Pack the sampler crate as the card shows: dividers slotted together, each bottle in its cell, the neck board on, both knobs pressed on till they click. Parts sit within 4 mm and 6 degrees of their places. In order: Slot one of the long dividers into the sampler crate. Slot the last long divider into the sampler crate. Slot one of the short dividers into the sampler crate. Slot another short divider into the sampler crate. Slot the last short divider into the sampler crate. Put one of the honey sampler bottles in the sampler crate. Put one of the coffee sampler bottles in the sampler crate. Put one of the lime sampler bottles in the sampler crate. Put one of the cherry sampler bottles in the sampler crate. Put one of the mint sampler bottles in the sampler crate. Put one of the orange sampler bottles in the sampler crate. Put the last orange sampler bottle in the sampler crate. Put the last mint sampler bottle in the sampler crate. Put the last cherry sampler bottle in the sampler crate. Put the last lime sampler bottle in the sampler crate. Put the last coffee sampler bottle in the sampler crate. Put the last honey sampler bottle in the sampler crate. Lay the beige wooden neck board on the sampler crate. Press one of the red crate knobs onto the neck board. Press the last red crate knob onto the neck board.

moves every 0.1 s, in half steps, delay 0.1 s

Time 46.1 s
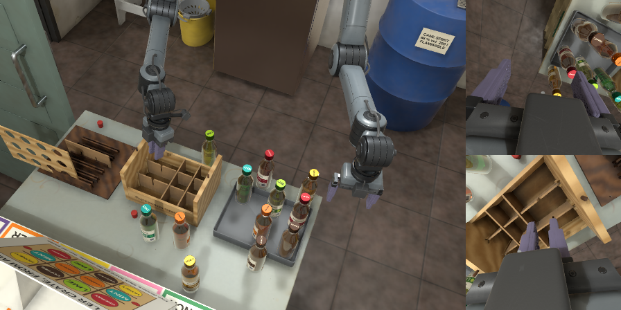C552 R456771460486598489437500577020e459705554 L593740403501600501402501518094e595697493

R415490529501536502500
R417490529501536502500
R414492527500536500500
R415492529500534500500
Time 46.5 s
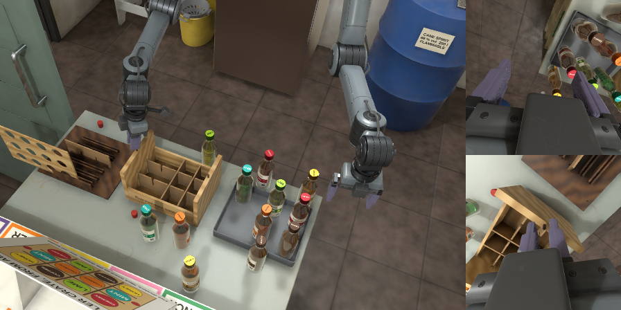C552 R437768466484598493461500592020e460705557 L593740403501600501402501518094e595697493

R417492529501534502500
R419496528501536502500
R426506526501536502500
R438516522500536500500
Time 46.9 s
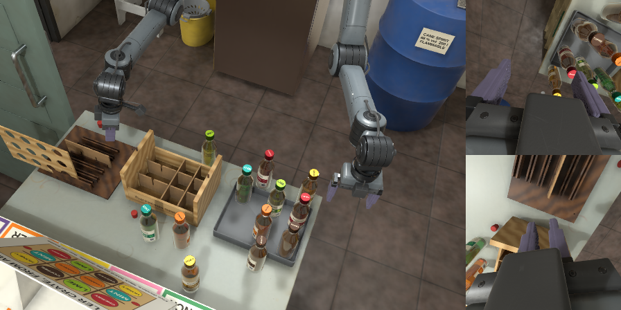C552 R418767472482598498487500599020e460705557 L593740403501600501402501518094e595697493

R449530518500536500500
R461540515501534502500
R471552514501534502500
R480562509500534500500e479494481
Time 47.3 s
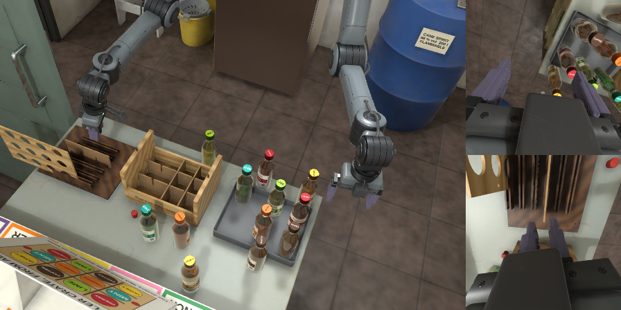C552 R407773477483598503514500599020e457705554 L593740403501600501402501518094e595697493

R491560505500528500500
R495550504501522502500
R499530503500512500500
hold
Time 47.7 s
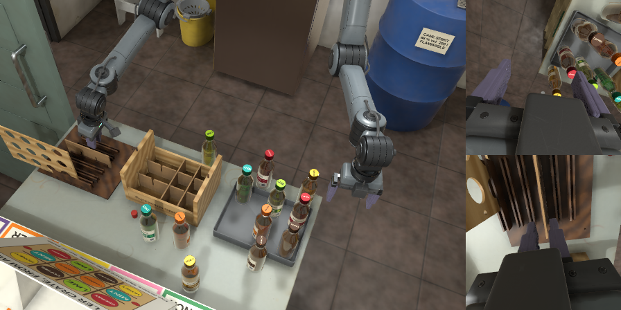C552 R404786478483598507536499593020e454703550 L593740403501600501402501518094e595697493

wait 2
R502500499
hold
R502500499
R501500497
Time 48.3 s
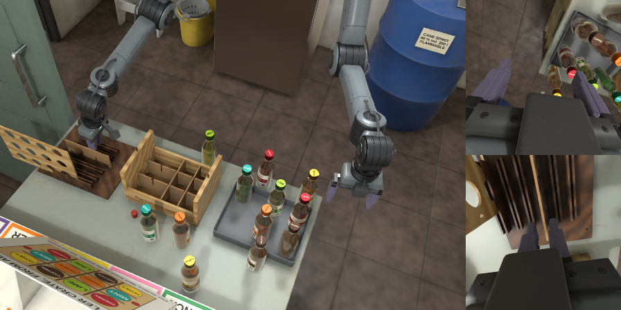C552 R404787478484598507537499593020e454703549 L593740403501600501402501518094e595697493

hold
hold
hold
R483516507
